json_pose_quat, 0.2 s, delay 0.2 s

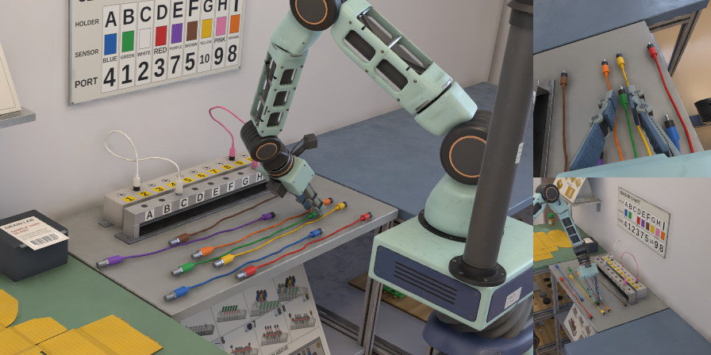R 460 -141 36, 0 -71 -70, -100 0 0, 22. Base. Camera -614 1305 855, 59 -70 -39, -74 -67 9
{"arm": {"position": [0.460, -0.141, 0.036], "rotation": [0.270, 0.653, -0.652, 0.273], "gripper": 0.022}, "base": [0.000, 0.000, 0.000]}

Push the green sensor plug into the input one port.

{"arm": {"position": [0.461, -0.141, 0.024], "rotation": [0.269, 0.653, -0.652, 0.275]}}
